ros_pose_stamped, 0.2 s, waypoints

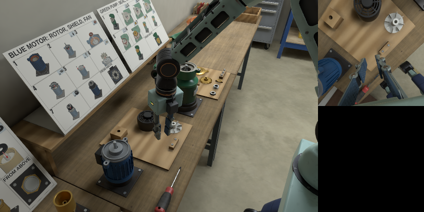R 504 -18 111, 8 -3 -100, -44 -90 -1, 28. Camera 167 527 719, 43 -67 -61, -84 -54 -1
pose: {position: {x: 0.5037, y: -0.0180, z: 0.1114}, orientation: {x: 0.973, y: -0.226, z: 0.043, w: 0.007}}
gripper: {position: 0.0280}

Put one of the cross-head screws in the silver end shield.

pose: {position: {x: 0.4899, y: -0.0503, z: 0.0724}, orientation: {x: 0.965, y: -0.260, z: 0.015, w: 0.000}}
